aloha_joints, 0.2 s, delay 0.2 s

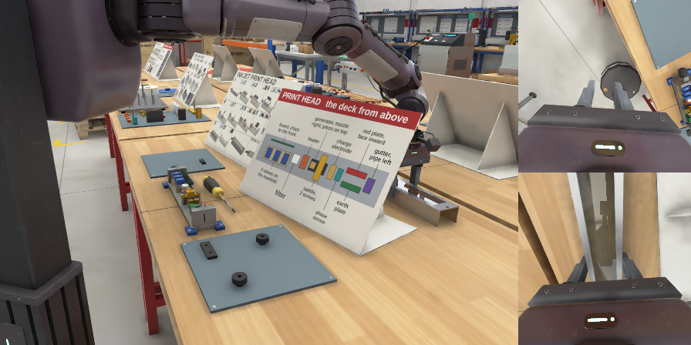R joints 84 62 -124 40 -59 27 38, 441 -654 928, 0 0 -100, -63 78 0, 58. L joints 127 53 -131 121 -70 13 -28, 413 243 1087, 0 0 -100, 0 -100 0, 36. Torso joints 855. Base. Camera -598 -574 1329, 90 26 -34, 28 -96 0
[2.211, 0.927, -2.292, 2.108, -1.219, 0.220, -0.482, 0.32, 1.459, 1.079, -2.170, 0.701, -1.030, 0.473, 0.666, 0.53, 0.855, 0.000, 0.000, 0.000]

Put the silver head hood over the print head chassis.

[2.207, 0.930, -2.295, 2.110, -1.217, 0.213, -0.484, 0.32, 1.450, 1.076, -2.158, 0.694, -1.034, 0.472, 0.661, 0.43, 0.862, 0.000, 0.000, 0.000]
